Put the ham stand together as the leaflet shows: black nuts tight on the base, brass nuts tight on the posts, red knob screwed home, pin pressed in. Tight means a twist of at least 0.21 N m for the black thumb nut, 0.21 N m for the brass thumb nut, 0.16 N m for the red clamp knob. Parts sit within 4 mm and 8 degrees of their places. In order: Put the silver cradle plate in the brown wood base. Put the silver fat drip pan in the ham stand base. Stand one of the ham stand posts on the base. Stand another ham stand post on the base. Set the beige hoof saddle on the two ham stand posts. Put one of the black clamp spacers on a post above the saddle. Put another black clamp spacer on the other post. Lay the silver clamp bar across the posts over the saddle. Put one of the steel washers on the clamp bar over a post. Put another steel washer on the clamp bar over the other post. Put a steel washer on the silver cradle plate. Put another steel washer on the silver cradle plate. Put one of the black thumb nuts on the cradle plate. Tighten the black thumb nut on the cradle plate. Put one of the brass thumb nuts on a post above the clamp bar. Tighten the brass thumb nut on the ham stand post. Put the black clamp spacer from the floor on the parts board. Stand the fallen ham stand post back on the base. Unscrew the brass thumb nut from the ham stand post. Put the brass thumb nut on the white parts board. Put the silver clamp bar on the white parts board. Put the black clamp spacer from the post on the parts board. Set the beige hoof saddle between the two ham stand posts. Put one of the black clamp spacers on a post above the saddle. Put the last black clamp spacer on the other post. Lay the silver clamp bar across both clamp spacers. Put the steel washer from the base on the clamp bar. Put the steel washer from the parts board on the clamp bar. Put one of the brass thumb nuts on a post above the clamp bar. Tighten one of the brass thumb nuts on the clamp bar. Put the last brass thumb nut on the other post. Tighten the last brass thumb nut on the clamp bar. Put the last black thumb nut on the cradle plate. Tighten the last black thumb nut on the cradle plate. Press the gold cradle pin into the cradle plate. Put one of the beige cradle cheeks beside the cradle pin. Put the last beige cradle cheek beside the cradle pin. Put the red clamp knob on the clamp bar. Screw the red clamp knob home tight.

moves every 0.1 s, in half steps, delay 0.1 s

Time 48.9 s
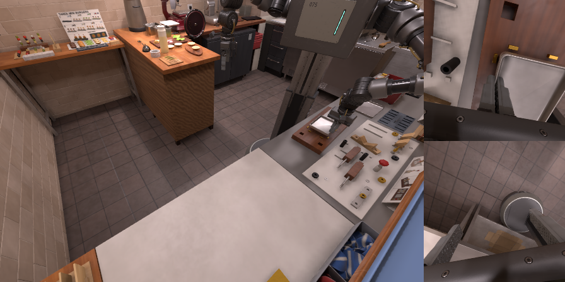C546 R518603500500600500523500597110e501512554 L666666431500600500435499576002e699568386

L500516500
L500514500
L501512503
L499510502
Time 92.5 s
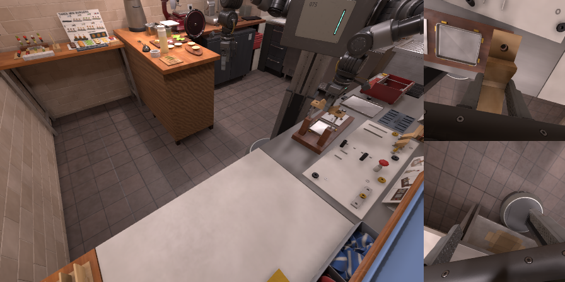C546 R518603500500600500523500597110e501512554 L637624424501600500425500434035e670519388

hold
hold
L500500500
L500502500
L500514500
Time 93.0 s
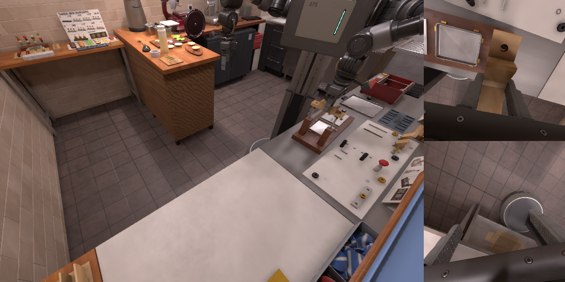C546 R518603500500600500523500597110e501512554 L637624424501600500425500434035e670520388

L500528500
L500540500
L501546498e502560490
L501548498
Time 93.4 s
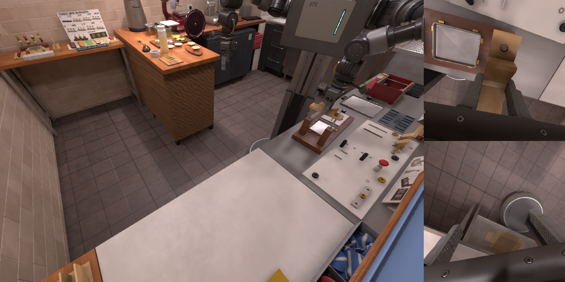C546 R518603500500600500523500597110e501512554 L637629424501600500425501434035e669524387

L503548499
L500548500
L501546503
L499536502
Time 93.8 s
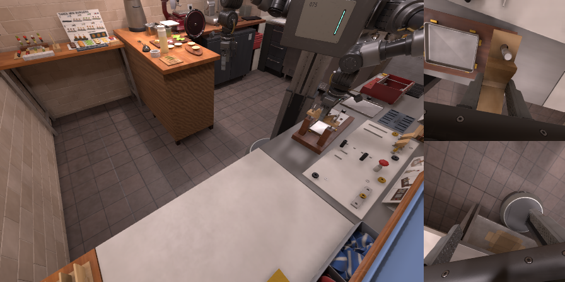C546 R518603500500600500523500597110e501512554 L637639424501600500425501434035e669535386

L500524500500502500500
L500516500
L502512501
hold
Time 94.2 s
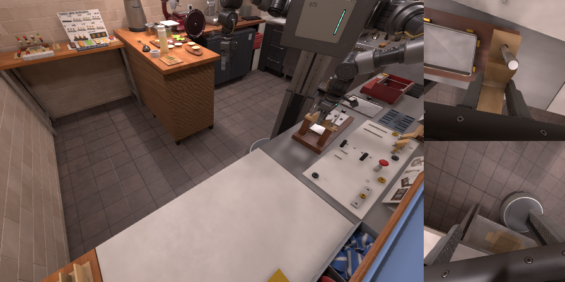C546 R518603500500600500523500597110e501512554 L637644424501600500424501435035e669540386

hold
hold
L500500500500500500500
hold
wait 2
